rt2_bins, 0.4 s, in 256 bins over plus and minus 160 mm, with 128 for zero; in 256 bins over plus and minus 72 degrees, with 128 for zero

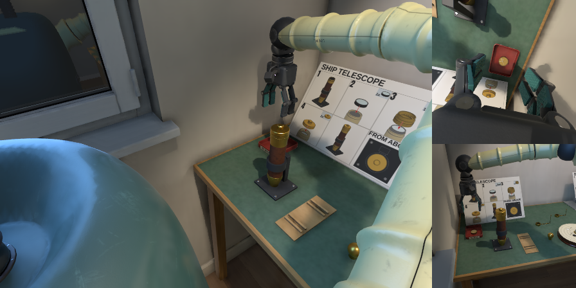R 793 180 965, 0 0 -100, 29 96 0, 78. Base. Camera 97 -186 1362, 59 56 -58, 66 -75 -5

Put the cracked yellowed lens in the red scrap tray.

0 78 132 183 128 128 128 0 128 128 128
